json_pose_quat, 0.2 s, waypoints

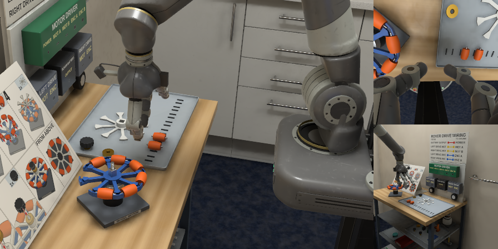R 486 9 936, -1 -10 -99, -2 -99 10, 28, tips 0 -27 176, 30 125 157, 0 24 178, -30 125 157. Camera 221 1160 1640, 11 -85 -51, -99 -16 5
{"arm": {"position": [0.486, 0.009, 0.936], "rotation": [0.051, 0.999, -0.013, -0.004], "gripper": 0.028, "thumb": [0.000, -0.027, 0.176], "index": [0.030, 0.125, 0.157], "middle": [0.000, 0.024, 0.178], "ring": [-0.030, 0.125, 0.157]}}

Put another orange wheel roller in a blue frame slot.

{"arm": {"position": [0.478, -0.048, 0.909], "rotation": [0.047, 0.999, -0.026, -0.003], "thumb": [0.000, -0.026, 0.176]}}
